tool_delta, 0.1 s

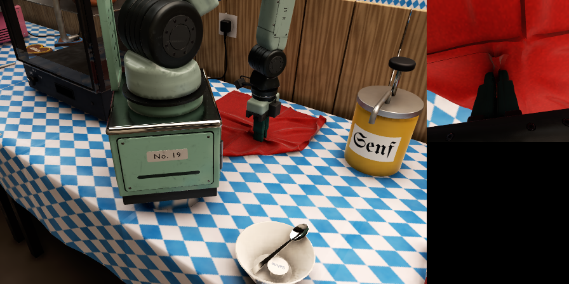R 134 555 873, 0 100 0, 59 0 81, 7. Camera 573, 0 55 83, 100 0 0

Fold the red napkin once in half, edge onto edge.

R492493484499502492499
